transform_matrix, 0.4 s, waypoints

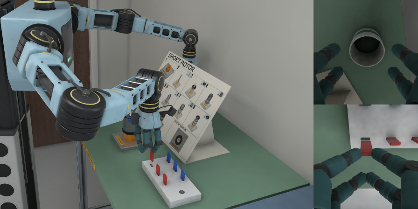R 378 -209 96, 0 0 -100, 34 -94 0, 11, tips 19 -12 131, 19 15 131, -19 6 128, -19 -5 128. L 591 363 83, 0 0 -100, 100 2 0, 66, tips 19 42 131, 19 -41 131, -19 -41 131, -19 41 131. Base. Camera 307 -1137 677, 9 90 -42, 100 -8 5
right matrix: 0.939 0.343 0.001 0.378 0.343 -0.939 -0.001 -0.209 0.001 0.001 -1.000 0.096; gripper: 0.011; thumb: 0.019 -0.012 0.131; index: 0.019 0.015 0.131; middle: -0.019 0.006 0.128; ring: -0.019 -0.005 0.128
left matrix: -0.022 1.000 -0.004 0.591 1.000 0.022 -0.003 0.363 -0.003 -0.004 -1.000 0.083; gripper: 0.066; thumb: 0.019 0.042 0.131; index: 0.019 -0.041 0.131; middle: -0.019 -0.041 0.131; ring: -0.019 0.041 0.131
base: 0.000 0.000 0.000

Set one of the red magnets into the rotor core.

right matrix: 0.940 0.342 -0.001 0.324 0.342 -0.939 -0.009 -0.093 -0.004 0.008 -1.000 0.173; gripper: 0.000; thumb: 0.019 0.000 0.126; index: 0.019 -0.006 0.122; middle: -0.019 -0.004 0.122; ring: -0.019 0.005 0.122
left matrix: -0.022 1.000 0.000 0.592 1.000 0.022 -0.001 0.362 -0.001 0.000 -1.000 0.080; thumb: 0.019 0.041 0.131
